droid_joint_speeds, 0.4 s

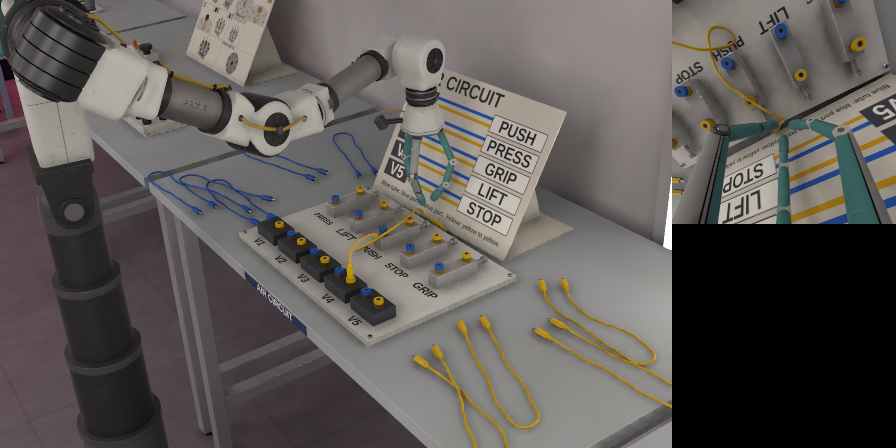R joints 50 -16 -17 47 2 -99 -18, 682 -17 65, 0 -1 -100, 75 66 -1, 19, tips 0 -16 200, 13 8 199, -14 8 199. Torso joints 520. Base. Camera -86 -1457 902, 32 82 -48, 91 -40 -7

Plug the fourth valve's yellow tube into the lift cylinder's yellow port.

[0.00, 0.01, -0.02, -0.18, 0.04, 0.18, 0.01, 0.89, 0.000, 0.000, 0.000, 0.000, 0.000, 0.000, 0.000, 0.000, 0.000, 0.000, 0.000, 0.000, 0.000]
